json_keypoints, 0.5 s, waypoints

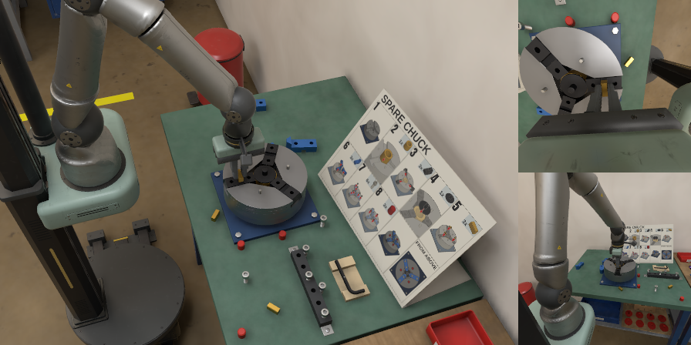R 379 -179 130, 0 0 -100, -100 1 0, 11. Base. Camera 156 -967 1140, 21 59 -78, 95 -31 1
{"arm": {"points": [378.3, -178.9, 250.1, 394.0, -178.8, 130.2, 363.1, -178.6, 130.1]}, "base": [0.0, 0.0, 0.000]}

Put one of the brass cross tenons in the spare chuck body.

{"arm": {"points": [379.5, -179.4, 243.6, 389.8, -179.3, 123.6, 369.8, -179.2, 123.5]}}
